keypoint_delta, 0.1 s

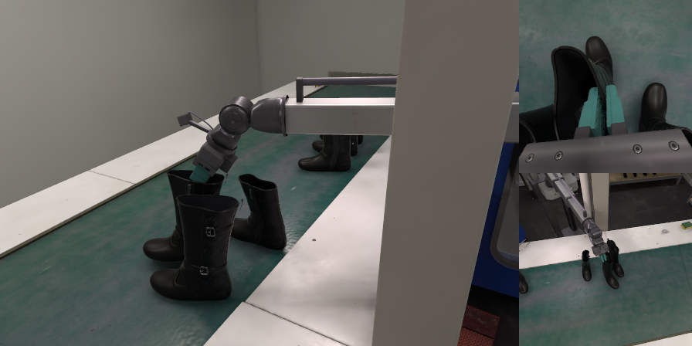R -158 370 796, -55 82 16, 25 -2 97, 7. Base. Camera 596, -2 42 91, 100 6 0

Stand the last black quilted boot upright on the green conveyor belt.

R502503500500498507496498492 B500500500
